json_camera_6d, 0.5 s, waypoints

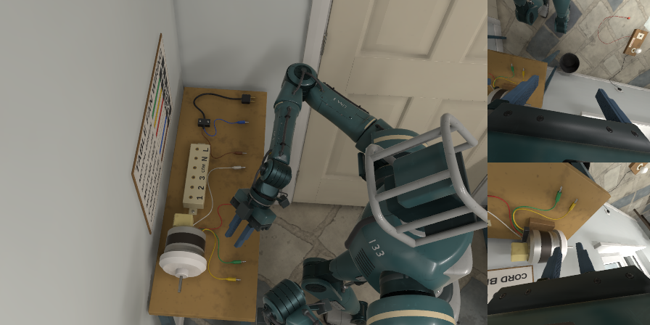R -23 193 1364, -49 79 37, 62 61 -49, 28. L 68 359 1129, -2 54 84, -6 84 -54, 110. Base. Camera 1405, 2 -54 -84
{"right": {"position": [-0.023, 0.193, 1.364], "rotation": [0.611, 0.011, 0.792, 0.624, 0.609, -0.490], "gripper": 0.028}, "left": {"position": [0.068, 0.359, 1.129], "rotation": [0.998, 0.063, -0.015, -0.062, 0.841, -0.537], "gripper": 0.110}, "base": [0.000, 0.000, 0.000]}

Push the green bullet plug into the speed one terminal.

{"right": {"position": [-0.024, 0.221, 1.398], "rotation": [0.980, 0.011, 0.200, 0.115, 0.789, -0.604], "gripper": 0.028}, "left": {"position": [0.068, 0.360, 1.129], "rotation": [0.998, 0.063, -0.015, -0.061, 0.841, -0.537], "gripper": 0.110}, "base": [0.000, 0.000, 0.000]}
